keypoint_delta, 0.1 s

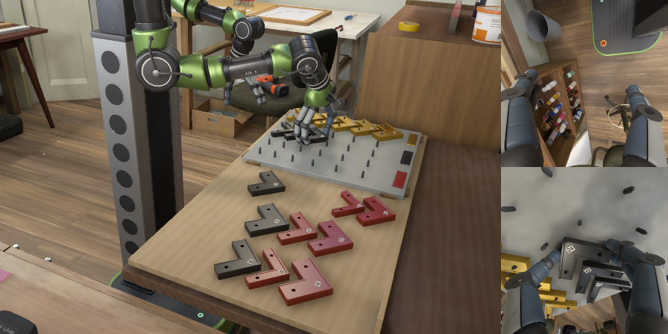R 192 484 1085, 0 100 0, -78 0 -62, 69, tips 0 -44 145, 12 39 147, -12 46 147. L -5 502 1381, 19 96 -19, -76 27 59, 126, tips 0 75 145, 12 -74 147, -12 -74 147. Base. Camera 1420, 2 48 88, 100 -3 0

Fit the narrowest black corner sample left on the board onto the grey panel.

R500492499504500504496501497t500497500i500503500m500502500 L500500500 B500500500
